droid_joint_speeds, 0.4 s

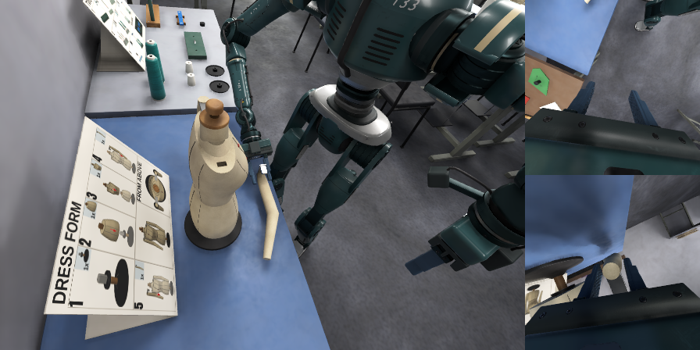R joints 20 44 -79 100 -38 5 -100, 307 -18 66, 29 86 -42, -89 41 21, 40. L joints 75 89 -71 121 92 -94 -68, 339 393 340, 0 -1 -100, -98 18 0, 62. Torso joints 471. Base. Camera 691 291 704, -48 -39 -78, -76 63 16

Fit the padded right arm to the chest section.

[0.85, 0.04, -0.92, 0.39, 0.35, -0.66, 0.21, 0.73, 0.00, 0.00, 0.00, 0.00, 0.00, -0.01, 0.00, 0.44, -0.002, 0.000, 0.000, 0.000]
